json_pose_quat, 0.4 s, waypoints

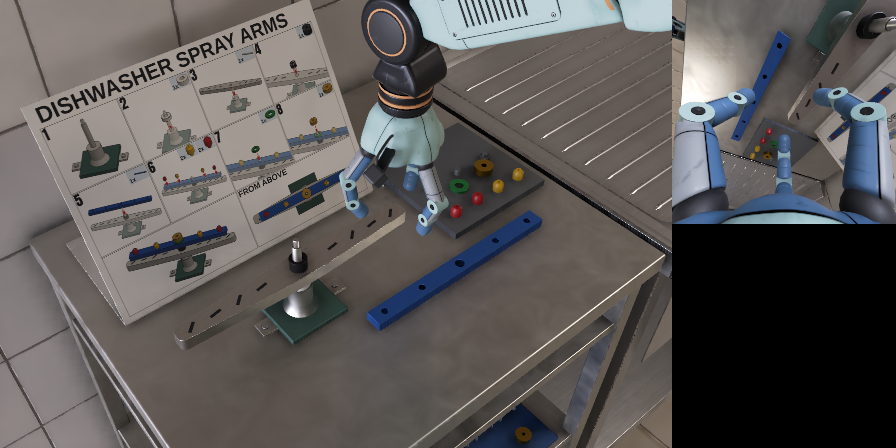R 471 191 148, 0 1 -100, 98 22 0, 74, tips 0 -45 147, 39 23 146, -39 23 146. Camera -117 537 775, 66 -29 -70, -42 -91 -2
{"arm": {"position": [0.471, 0.191, 0.148], "rotation": [0.003, -0.626, -0.780, -0.002], "gripper": 0.074, "thumb": [0.000, -0.045, 0.147], "index": [0.039, 0.023, 0.146], "middle": [-0.039, 0.023, 0.146]}}

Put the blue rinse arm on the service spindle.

{"arm": {"position": [0.459, 0.118, 0.089], "rotation": [0.001, -0.626, -0.780, 0.001], "index": [0.038, 0.023, 0.146], "middle": [-0.039, 0.022, 0.146]}}
